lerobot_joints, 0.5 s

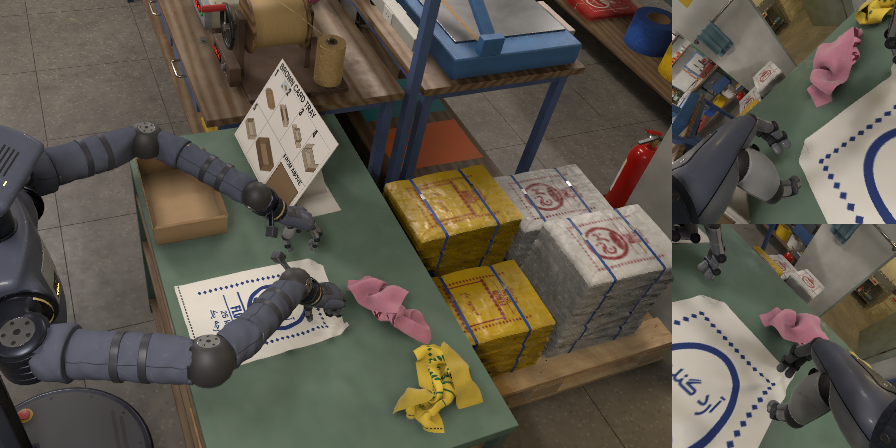R joints 96 28 -112 72 78 -43 43, 699 -131 910, -2 3 -100, 98 22 -2, 40, tips 15 18 124, 24 73 125, 6 73 125, -10 40 66, -21 39 60. L joints 86 22 -97 69 56 -51 54, 726 88 911, 10 -1 -100, -99 13 -10, 39, tips 15 -19 124, 24 -73 125, 6 -73 125, -10 -41 66, -22 -39 60. Torso joints 668. Base. Camera 226 -1037 2270, 33 62 -72, 93 -36 11
{"right_j1.pos": 95.6, "right_j2.pos": 27.6, "right_j3.pos": -111.6, "right_j4.pos": 72.4, "right_j5.pos": 77.8, "right_j6.pos": -42.8, "right_j7.pos": 43.1, "right_grip.pos": 42, "right_thumb_x.pos": 15.1, "right_thumb_y.pos": 18.3, "right_thumb_z.pos": 124.2, "right_index_x.pos": 23.6, "right_index_y.pos": 73.4, "right_index_z.pos": 125.2, "right_middle_x.pos": 6.0, "right_middle_y.pos": 73.3, "right_middle_z.pos": 125.3, "right_ring_x.pos": -10.1, "right_ring_y.pos": 40.4, "right_ring_z.pos": 65.9, "right_little_x.pos": -21.0, "right_little_y.pos": 39.2, "right_little_z.pos": 59.5, "left_j1.pos": 86.3, "left_j2.pos": 21.8, "left_j3.pos": -97.2, "left_j4.pos": 68.7, "left_j5.pos": 55.8, "left_j6.pos": -50.9, "left_j7.pos": 54.2, "left_grip.pos": 41, "left_thumb_x.pos": 15.3, "left_thumb_y.pos": -18.7, "left_thumb_z.pos": 124.2, "left_index_x.pos": 24.0, "left_index_y.pos": -73.3, "left_index_z.pos": 125.5, "left_middle_x.pos": 6.2, "left_middle_y.pos": -72.9, "left_middle_z.pos": 125.4, "left_ring_x.pos": -9.9, "left_ring_y.pos": -40.6, "left_ring_z.pos": 65.8, "left_little_x.pos": -21.6, "left_little_y.pos": -39.2, "left_little_z.pos": 59.7, "t1.pos": 667.6, "forward.pos": 0.0, "left.pos": 0.0, "turn_left.pos": 0.0}

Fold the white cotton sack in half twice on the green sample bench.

{"right_j1.pos": 90.0, "right_j2.pos": 29.7, "right_j3.pos": -103.9, "right_j4.pos": 72.2, "right_j5.pos": 95.1, "right_j6.pos": -40.6, "right_j7.pos": 7.7, "right_grip.pos": 26, "right_thumb_x.pos": 15.2, "right_thumb_y.pos": 25.8, "right_thumb_z.pos": 124.3, "right_index_x.pos": 23.6, "right_index_y.pos": 65.6, "right_index_z.pos": 125.2, "right_middle_x.pos": 6.0, "right_middle_y.pos": 63.6, "right_middle_z.pos": 125.3, "right_ring_x.pos": -10.1, "right_ring_y.pos": 40.4, "right_ring_z.pos": 65.8, "right_little_x.pos": -21.2, "right_little_y.pos": 39.3, "right_little_z.pos": 59.0, "left_j1.pos": 84.6, "left_j2.pos": 20.3, "left_j3.pos": -99.2, "left_j4.pos": 71.7, "left_j5.pos": 41.9, "left_j6.pos": -50.2, "left_j7.pos": 68.9, "left_grip.pos": 24, "left_thumb_x.pos": 15.4, "left_thumb_y.pos": -26.2, "left_thumb_z.pos": 124.2, "left_index_x.pos": 24.0, "left_index_y.pos": -63.1, "left_index_z.pos": 125.5, "left_middle_x.pos": 6.1, "left_middle_y.pos": -63.3, "left_middle_z.pos": 125.4, "left_ring_x.pos": -9.9, "left_ring_y.pos": -40.6, "left_ring_z.pos": 65.8, "left_little_x.pos": -21.4, "left_little_y.pos": -39.3, "left_little_z.pos": 59.7, "t1.pos": 668.0, "forward.pos": 0.0, "left.pos": 0.0, "turn_left.pos": 0.0}
